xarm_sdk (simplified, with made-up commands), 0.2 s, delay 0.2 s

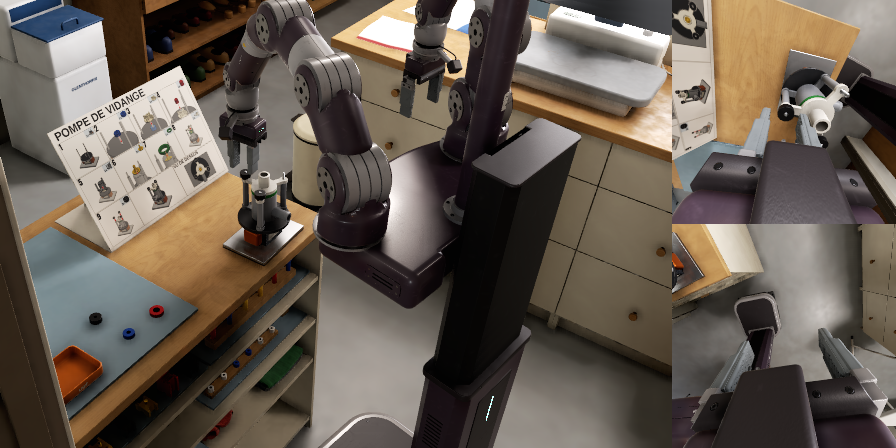R 278 -307 310, 0 0 -100, 0 -100 0, 94. L 495 46 194, 0 -1 -100, -97 -23 0, 38. Base. Camera -576 998 1159, 50 -61 -62, -74 -67 6
right.set_servo_cartesian([278.2, -306.9, 309.9, -179.9, 0.1, 0.0])
right.set_gripper_position(850)
left.set_servo_cartesian([495.1, 46.5, 193.9, 180.0, -0.3, -76.7])
left.set_gripper_position(348)
base.move(0.0, 0.0, 0.0)

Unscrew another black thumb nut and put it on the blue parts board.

right.set_servo_cartesian([278.1, -306.7, 309.9, -179.9, 0.0, 0.0])
left.set_servo_cartesian([492.3, 47.1, 184.1, 180.3, 0.0, -81.6])
base.move(0.0, -0.2, 0.0)
